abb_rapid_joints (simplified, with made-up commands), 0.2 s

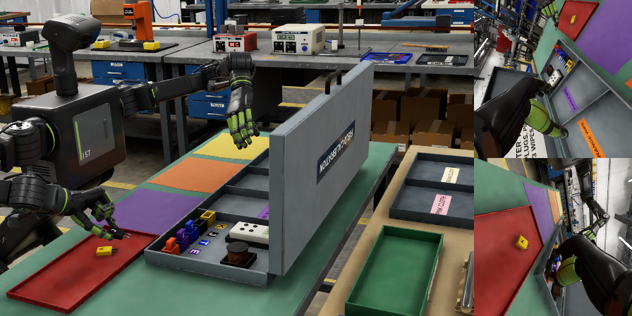R joints 81 96 -81 113 -36 60 65, 381 -316 89, 55 30 -78, -28 95 16, 11, tips 15 28 124, 16 64 125, 7 45 63, -10 42 56, -22 42 51. L joints 100 47 -78 96 106 -65 -46, 524 129 183, 41 1 -91, -2 100 1, 90, tips 15 6 124, 21 -99 126, 4 -100 126, -13 -100 122, -28 -100 105. Torso joints 291. Base. Camera 1184 -1250 679, -42 84 -34, 90 44 -5
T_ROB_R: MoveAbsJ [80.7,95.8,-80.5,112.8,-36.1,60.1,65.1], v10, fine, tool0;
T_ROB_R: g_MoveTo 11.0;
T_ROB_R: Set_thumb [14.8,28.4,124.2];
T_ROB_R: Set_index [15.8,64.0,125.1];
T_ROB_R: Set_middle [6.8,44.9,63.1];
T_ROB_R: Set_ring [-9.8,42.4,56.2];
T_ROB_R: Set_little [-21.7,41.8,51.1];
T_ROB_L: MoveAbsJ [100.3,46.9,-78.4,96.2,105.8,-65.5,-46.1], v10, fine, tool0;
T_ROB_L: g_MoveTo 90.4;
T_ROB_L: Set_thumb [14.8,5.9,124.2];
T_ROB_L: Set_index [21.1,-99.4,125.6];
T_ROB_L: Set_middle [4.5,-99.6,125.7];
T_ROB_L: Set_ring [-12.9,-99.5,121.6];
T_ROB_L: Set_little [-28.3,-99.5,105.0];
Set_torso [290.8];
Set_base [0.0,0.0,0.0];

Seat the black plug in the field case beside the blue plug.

T_ROB_R: MoveAbsJ [80.9,88.7,-78.3,108.1,-36.4,64.7,75.7], v150, fine, tool0;
T_ROB_R: g_MoveTo 0.0;
T_ROB_R: Set_thumb [15.8,39.4,121.6];
T_ROB_R: Set_index [17.3,53.0,122.0];
T_ROB_R: Set_middle [6.8,45.0,63.2];
T_ROB_R: Set_ring [-9.9,42.6,55.9];
T_ROB_R: Set_little [-21.5,41.8,51.1];
T_ROB_L: Set_thumb [14.9,5.2,124.2];
T_ROB_L: Set_index [21.0,-98.5,125.6];
T_ROB_L: Set_middle [4.5,-99.8,125.7];
T_ROB_L: Set_ring [-12.8,-99.2,121.5];
T_ROB_L: Set_little [-28.2,-99.7,105.1];
